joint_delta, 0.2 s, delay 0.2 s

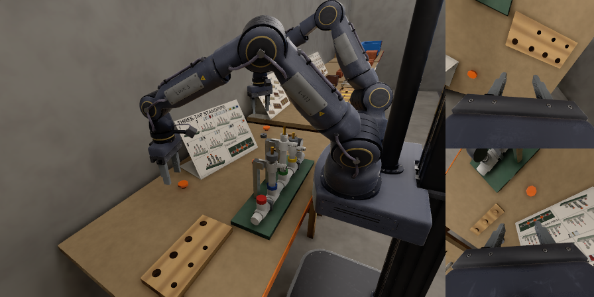R joints -29 36 -31 88 -2 62 40, 509 -180 264, -1 0 -100, 58 81 0, 64. L joints 14 34 -10 73 -14 66 1, 522 418 241, 0 0 -100, -30 95 -1, 56. Torso joints 596. Base. Camera 19 824 628, 53 -72 -45, -83 -55 -9

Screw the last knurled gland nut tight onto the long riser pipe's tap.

R664539541408489504250500 B500500500
